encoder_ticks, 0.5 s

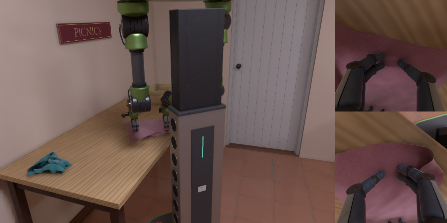R joints -32 -5 86 -31 -52 -127, 440 -51 19, 0 0 -100, -99 14 0, 26, tips 0 -22 145, 12 21 147, -12 21 147. L joints -9 -7 88 -8 -42 -167, 475 171 18, 0 0 -100, 100 0 0, 26, tips 0 22 145, 12 -21 146, -12 -21 146. Torso joints 788. Base. Camera -1118 542 726, 88 -34 -34, -38 -93 -3
1687,1994,3024,1693,1455,601,26,0,-22,145,12,21,147,-12,21,147,1949,1974,3044,1952,1575,150,26,0,22,145,12,-21,146,-12,-21,146,788,0,0,2048

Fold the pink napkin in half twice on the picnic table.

1688,1998,3008,1690,1464,605,27,0,-23,146,12,21,146,-12,22,147,1950,1979,3028,1952,1585,150,27,0,23,145,12,-21,146,-12,-21,146,788,0,0,2048
